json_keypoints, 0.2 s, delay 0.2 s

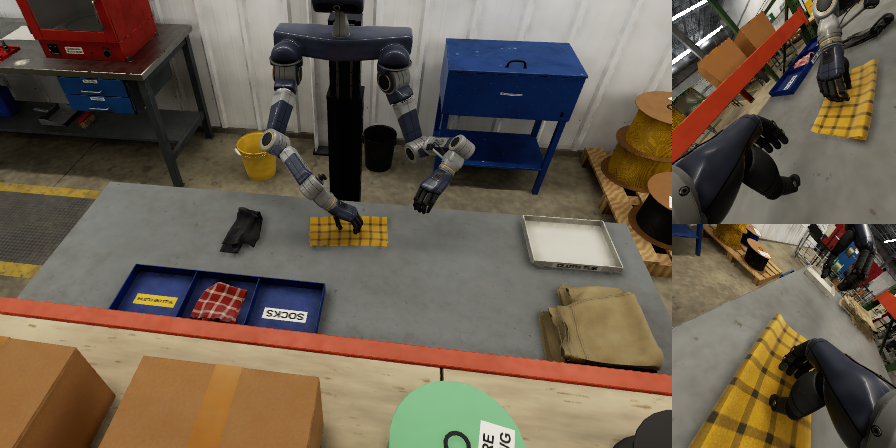R 546 86 18, -1 4 -100, -9 99 4, 39, tips 15 20 124, 21 74 125, 4 74 125, -13 75 122, -28 77 109. L 520 353 132, 19 -15 -97, -76 60 -24, 50, tips 15 -14 124, 21 -79 125, 4 -79 125, -13 -79 122, -28 -81 110. Base. Camera 1714 217 1183, -71 -11 -70, -13 99 -2
{"right": {"points": [546.5, 80.7, 138.2, 548.3, 56.6, 17.0, 542.8, 115.3, 19.6], "thumb": [15.0, 19.9, 124.4], "index": [21.2, 74.0, 125.3], "middle": [3.7, 73.9, 125.4], "ring": [-12.8, 75.0, 121.7], "little": [-27.6, 76.9, 109.4]}, "left": {"points": [497.2, 371.0, 248.7, 493.4, 373.5, 123.8, 546.5, 331.7, 140.8], "thumb": [15.0, -14.1, 124.0], "index": [21.1, -78.9, 125.1], "middle": [3.7, -78.8, 125.5], "ring": [-12.8, -79.3, 121.8], "little": [-27.9, -81.2, 109.7]}, "base": [0.0, 0.0, 0.000]}

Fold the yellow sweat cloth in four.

{"right": {"points": [545.7, 79.9, 130.5, 547.3, 55.8, 9.2, 541.7, 115.5, 12.1], "thumb": [15.2, 19.3, 124.4], "index": [21.2, 73.5, 125.2], "middle": [3.7, 73.6, 125.3], "ring": [-12.8, 75.1, 121.7], "little": [-27.6, 77.1, 109.4]}, "left": {"points": [496.8, 370.8, 249.0, 492.9, 373.4, 124.2, 546.1, 331.5, 141.2], "thumb": [14.8, -14.6, 124.0], "index": [21.0, -78.2, 125.1], "middle": [3.7, -78.6, 125.5], "ring": [-12.7, -78.9, 121.8], "little": [-27.8, -80.9, 109.7]}, "base": [0.3, 0.0, 0.000]}
